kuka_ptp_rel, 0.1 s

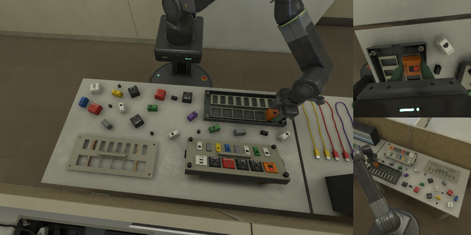R joints -53 59 64 0 57 -37, 486 455 761, 0 0 -100, 100 -1 0, 44. Torso joints 380. Base. Camera 843 76 1430, -41 -6 -91, -10 99 -2

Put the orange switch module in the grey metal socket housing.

PTP_REL {A1 0.02, A2 0.16, A3 0.03, A4 0.00, A5 -0.19, A6 -0.02}
GRIP(32.0)
